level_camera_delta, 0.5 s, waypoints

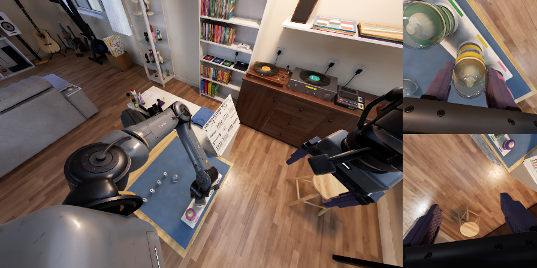R 253 311 97, 0 100 0, -42 0 91, 94. L -11 830 150, -2 100 0, 11 0 -99, 51. Base. Camera 1735, 0 81 58, 100 0 0

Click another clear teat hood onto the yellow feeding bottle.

R500500500 L502506500500500499490 B500500500
